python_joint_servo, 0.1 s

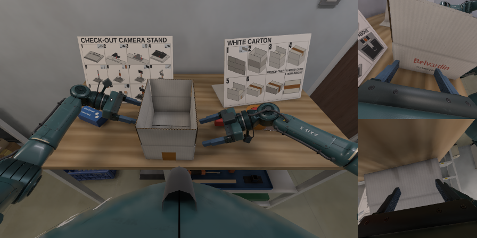R joints 40 51 -58 98 -58 52 -77, 433 -92 928, 0 91 -42, -100 0 0, 90. L joints 38 32 -27 66 105 -84 -82, 531 166 927, 1 -91 -42, -100 -1 0, 90. Torso joints 432. Base. Head 0 48. Camera 108 0 1358, 67 0 -74, 0 -100 0
right.servo_j([0.704, 0.882, -1.014, 1.704, -1.014, 0.909, -1.336])
right.gripper.move(0.090)
left.servo_j([0.672, 0.553, -0.466, 1.160, 1.827, -1.469, -1.439])
left.gripper.move(0.090)
torso.move(0.432)
base.move(0.000, 0.000, 0.000)
head.move(0.002, 0.839)

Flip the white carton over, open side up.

right.servo_j([0.699, 0.886, -1.015, 1.714, -1.015, 0.903, -1.334])
left.servo_j([0.677, 0.548, -0.468, 1.160, 1.824, -1.467, -1.433])
